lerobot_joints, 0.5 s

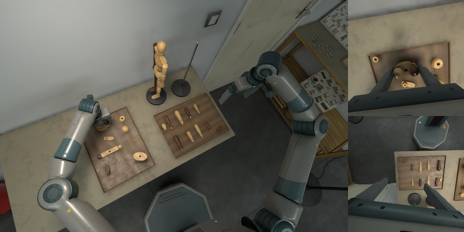R joints 108 44 -78 86 -78 115 -134, 618 -322 321, 0 0 -100, 0 100 0, 128. L joints 90 37 -93 67 -89 87 40, 746 330 38, 0 1 -100, 17 -98 -1, 79. Torso joints 628. Base. Camera 384 168 1028, 29 -23 -93, -31 -94 14
{"right_j1.pos": 108.2, "right_j2.pos": 44.4, "right_j3.pos": -77.7, "right_j4.pos": 86.2, "right_j5.pos": -77.7, "right_j6.pos": 115.3, "right_j7.pos": -134.0, "right_grip.pos": 100, "left_j1.pos": 89.6, "left_j2.pos": 36.5, "left_j3.pos": -93.3, "left_j4.pos": 66.6, "left_j5.pos": -89.3, "left_j6.pos": 86.6, "left_j7.pos": 40.0, "left_grip.pos": 62, "t1.pos": 628.1, "forward.pos": 0.0, "left.pos": 0.0, "turn_left.pos": 0.0}

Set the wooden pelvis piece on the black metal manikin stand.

{"right_j1.pos": 108.2, "right_j2.pos": 44.5, "right_j3.pos": -77.7, "right_j4.pos": 86.2, "right_j5.pos": -77.7, "right_j6.pos": 115.3, "right_j7.pos": -134.0, "right_grip.pos": 100, "left_j1.pos": 91.8, "left_j2.pos": 36.7, "left_j3.pos": -92.7, "left_j4.pos": 66.9, "left_j5.pos": -88.4, "left_j6.pos": 88.9, "left_j7.pos": 40.1, "left_grip.pos": 59, "t1.pos": 628.1, "forward.pos": 0.0, "left.pos": 0.0, "turn_left.pos": 0.0}
